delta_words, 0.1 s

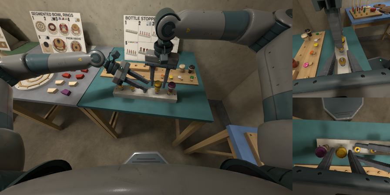R 62 367 359, 0 100 0, -97 0 23, 50. L -1 386 368, 84 53 -11, -13 -1 -99, 42. Base. Camera 471, 0 80 59, 100 0 0

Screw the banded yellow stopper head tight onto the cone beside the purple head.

R right 1 ccw 41 L right 31 down 19 near 4 tipaway 0 B500500500
